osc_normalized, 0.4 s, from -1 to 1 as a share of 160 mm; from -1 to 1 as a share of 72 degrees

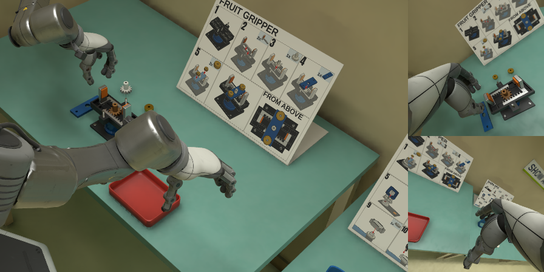R 471 -457 256, 0 0 -100, 100 0 0, 104, tips 9 -10 133, 25 112 135, 7 113 135, -11 113 131. L 464 63 152, 1 0 -100, -93 -36 -1, 34, tips 14 -25 134, 25 -75 135, 7 -75 135, -11 -43 71. Base. Camera 93 -1075 1132, 38 60 -70, 89 -45 9

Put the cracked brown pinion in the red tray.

[0.000, 0.000, 0.000, 0.000, 0.000, 0.000, -1.00, 0.000, 0.000, 0.000, 0.000, 0.000, 0.000, 0.000, 0.000, 0.000, 0.000, 0.000, 0.000, 0.092, -0.230, -0.065, -0.005, 0.003, -0.010, 0.44, 0.002, -0.020, -0.003, 0.000, 0.008, -0.003, 0.000, 0.006, -0.003, 0.006, -0.001, 0.003, 0.000, 0.000, 0.000]
